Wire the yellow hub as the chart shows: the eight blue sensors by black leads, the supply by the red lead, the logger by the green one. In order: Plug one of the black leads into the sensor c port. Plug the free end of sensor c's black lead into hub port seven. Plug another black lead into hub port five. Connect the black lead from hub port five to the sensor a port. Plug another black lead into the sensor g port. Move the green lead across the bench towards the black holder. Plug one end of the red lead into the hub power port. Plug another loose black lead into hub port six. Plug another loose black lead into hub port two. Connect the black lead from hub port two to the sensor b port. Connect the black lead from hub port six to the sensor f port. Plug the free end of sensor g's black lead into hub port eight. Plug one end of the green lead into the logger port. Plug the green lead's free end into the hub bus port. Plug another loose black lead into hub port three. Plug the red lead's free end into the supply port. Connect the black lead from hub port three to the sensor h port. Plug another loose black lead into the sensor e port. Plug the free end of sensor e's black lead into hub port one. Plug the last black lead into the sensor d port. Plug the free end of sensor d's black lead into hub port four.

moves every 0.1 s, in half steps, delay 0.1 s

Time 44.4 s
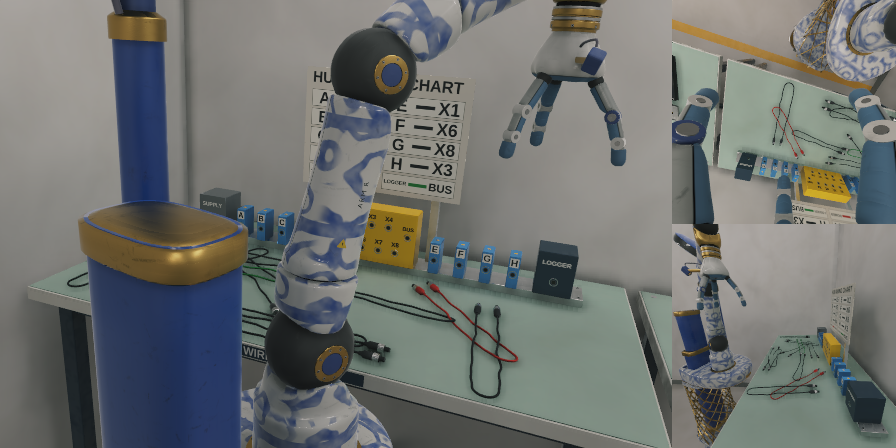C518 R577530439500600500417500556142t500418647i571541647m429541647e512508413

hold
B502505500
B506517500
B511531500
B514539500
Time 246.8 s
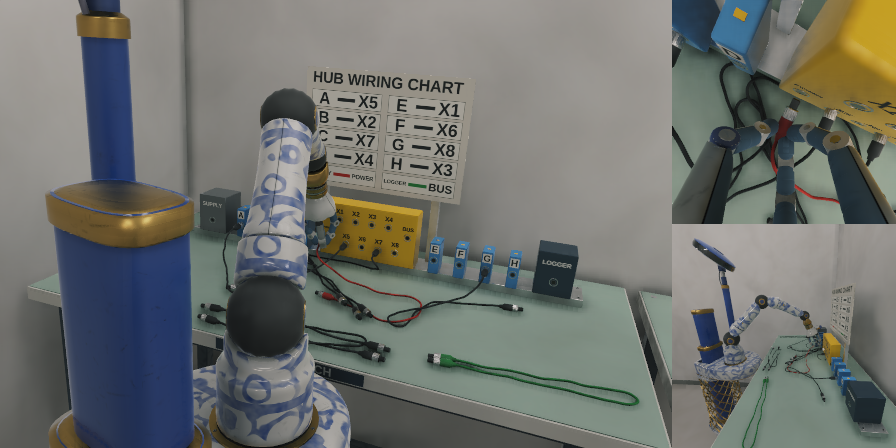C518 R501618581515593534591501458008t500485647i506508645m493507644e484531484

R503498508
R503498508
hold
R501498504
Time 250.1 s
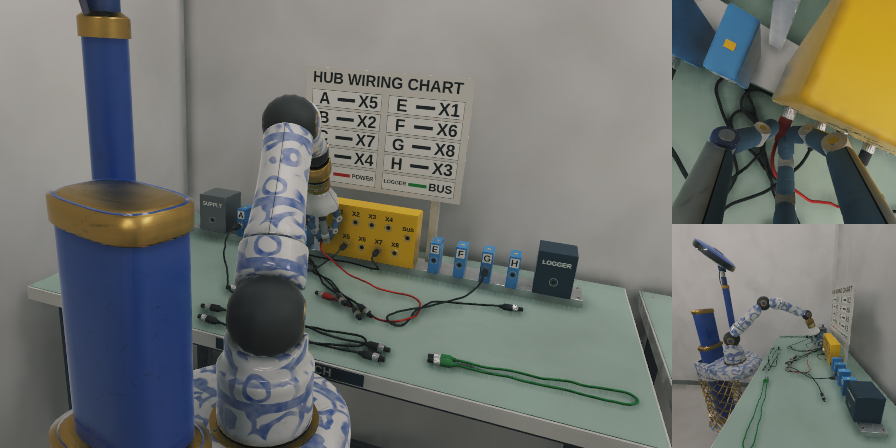C518 R503616585516592535591500458006t500485646i504508644m494506643e485534486

hold
hold
hold
R500498498t500523486i480484481m519486484
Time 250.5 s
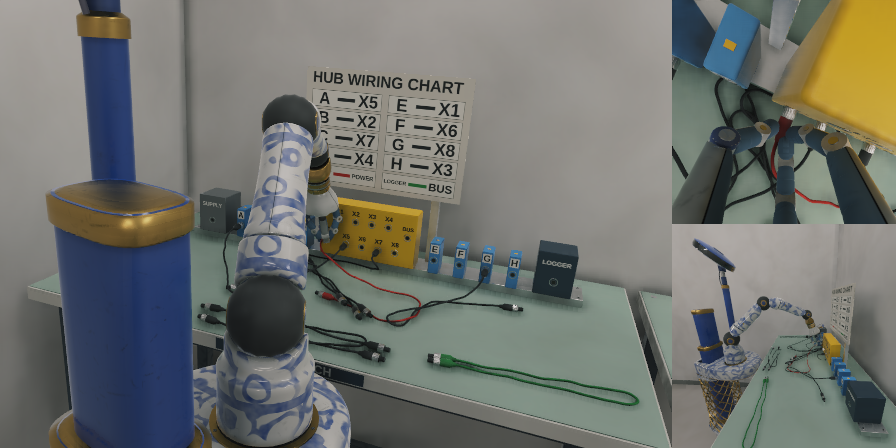C518 R503616585516592535591500458006t500485646i504508645m494506643e484534486

R500498500t500512493i492492492m508493494
Rt500498499i508501500m493501501
R500496498t500493500i514504502m487504503
R497490494t500492501
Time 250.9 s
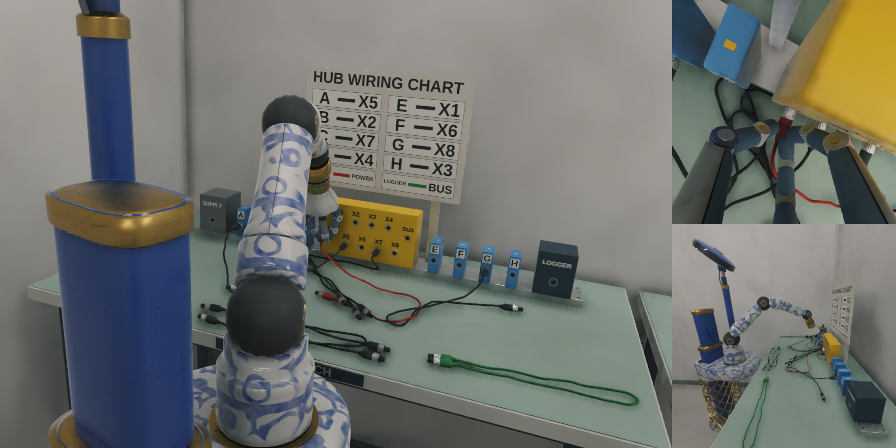C518 R503616585516592535591500458008t500484646i505509644m493507643e484534487

R496484491t500494501i510502503m488504504
R497472484t500498500i504500501m496502501
R496460478498494500500
R497452470490472492500t500501500m501500500
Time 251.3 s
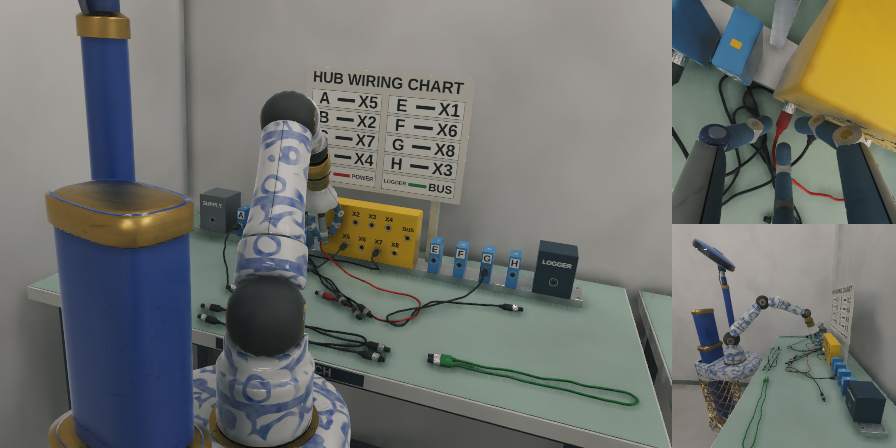C518 R502613583516592535591500458029t500477647i518511647m480511647e484532484

R501454461482446481500m501500500
R505462459477428476500
R505470459473418476500
R507478458471416477500
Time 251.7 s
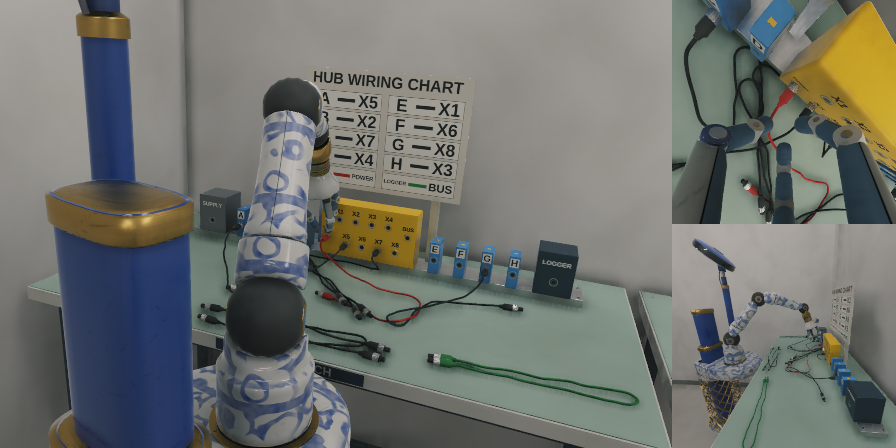C518 R502604576515594530599487490028t500478647i518511647m481511647e486526478

R510482455472414479500
R512484453472412481500
R512490453472412483500
R512494453473414487500
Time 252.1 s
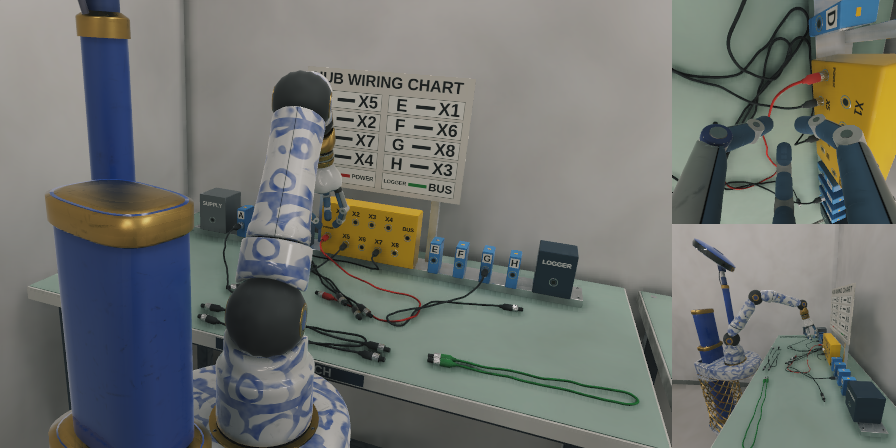C518 R504600566515597521582476552028t500478647i519511647m481511647e490523474

R513496451474412489500
R514496453474412490500
R512500453474412490500
R514502453472412493500e524496486
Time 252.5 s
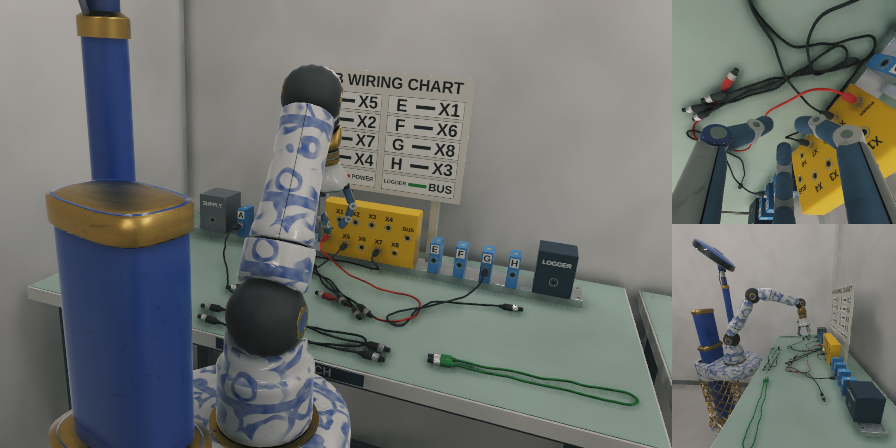C518 R506599555514599510524487596028t500478647i519511647m481511647e495520469

R514502453473412495500
R516504454473412499500
R514508453474410501500
R514510455474412503500
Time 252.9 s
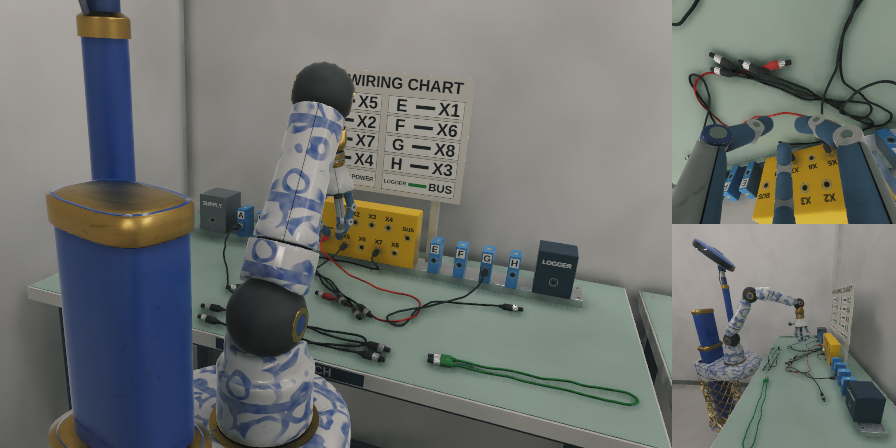C518 R509600544513599500461505592028t500478647i519511647m481511647e499519465

R514512455474412505500
R513516457475412509500
R513518457475412511500
R513524459476412512500
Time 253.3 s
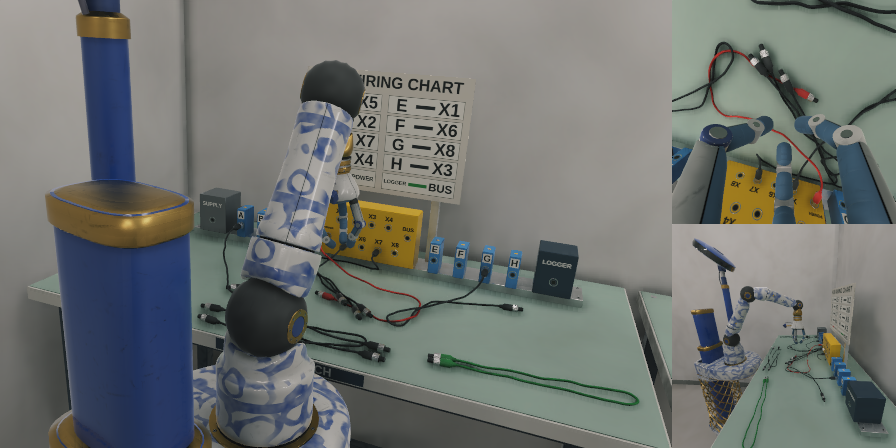C518 R512603536512599491418515555028t500478647i519511647m481511647e502519463

R511528461476412512500
R508534466477414516500
R507538472479418516500
R506542479484436513500
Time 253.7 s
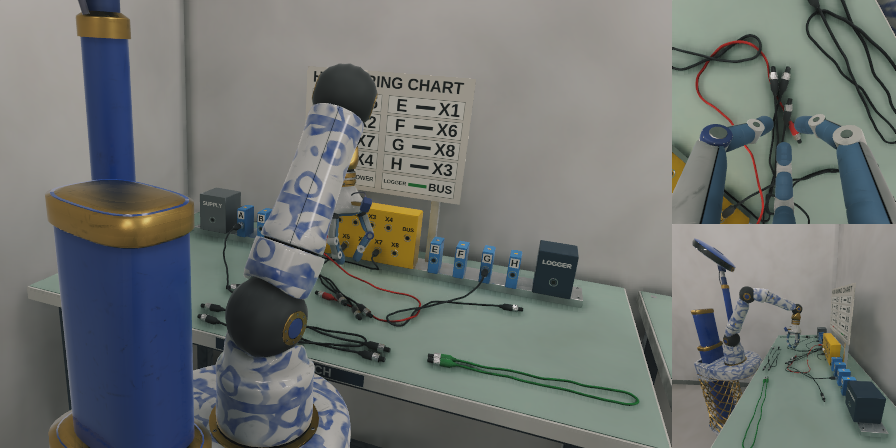C518 R514609527511598481401510492028t500478647i519511647m481511647e507520463

R505544485490458510500
R503538491495480505500
R501530496
R500516498
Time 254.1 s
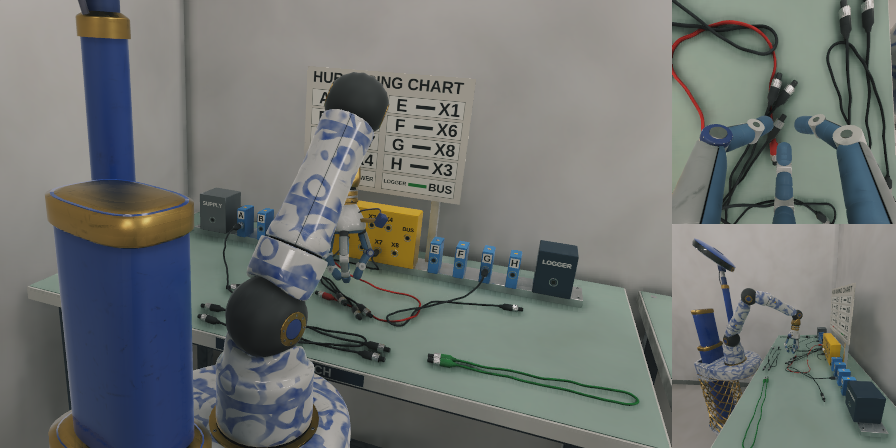C518 R515617524511597476409500459028t500478647i519511647m481511647e511523465

R500506500500500500500
hold
hold
R502498489499506504500t500497500i503501500m498501500
